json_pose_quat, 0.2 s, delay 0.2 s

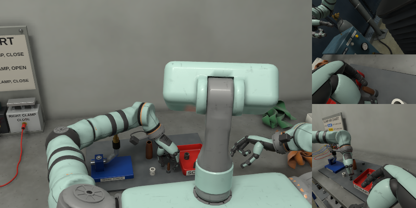R 353 -200 147, -22 73 -64, 96 29 0, 26, tips 13 13 104, 13 66 105, 5 37 62. L 471 -13 39, 0 1 -100, 50 87 1, 15, tips 13 -20 105, 13 -59 105, 5 -36 62. Base. Camera -357 172 805, 84 -14 -52, -16 -99 1
{"right": {"position": [0.353, -0.200, 0.147], "rotation": [0.339, -0.539, -0.728, -0.252], "gripper": 0.026, "thumb": [0.013, 0.013, 0.104], "index": [0.013, 0.066, 0.105], "middle": [0.005, 0.037, 0.062]}, "left": {"position": [0.471, -0.013, 0.039], "rotation": [0.000, 0.257, 0.966, 0.003], "gripper": 0.015, "thumb": [0.013, -0.020, 0.105], "index": [0.013, -0.059, 0.105], "middle": [0.005, -0.036, 0.062]}, "base": [0.000, 0.000, 0.000]}

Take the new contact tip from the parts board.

{"right": {"thumb": [0.013, 0.012, 0.104]}, "left": {"position": [0.473, -0.014, 0.040], "gripper": 0.006, "thumb": [0.013, -0.027, 0.104], "index": [0.013, -0.053, 0.105], "middle": [0.005, -0.036, 0.063]}}
